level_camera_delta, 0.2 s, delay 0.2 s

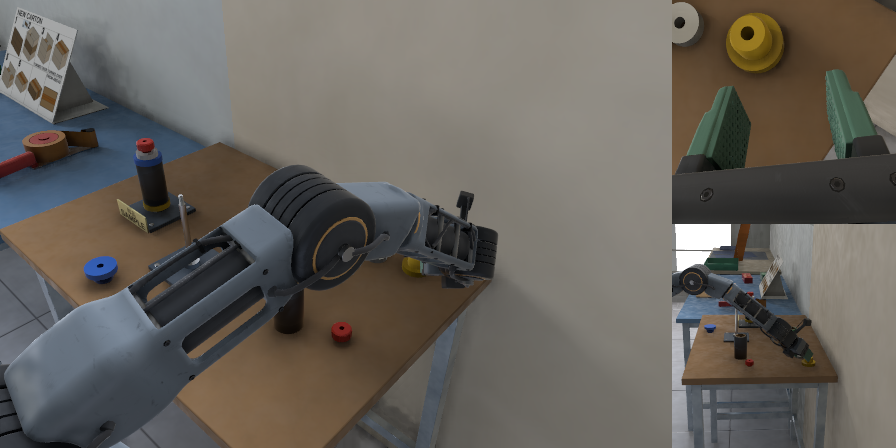R 210 587 737, 0 68 73, 100 0 0, 56. Base. Camera 662, 2 57 82, 100 -3 0

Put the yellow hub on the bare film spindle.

R472512544 B500500500
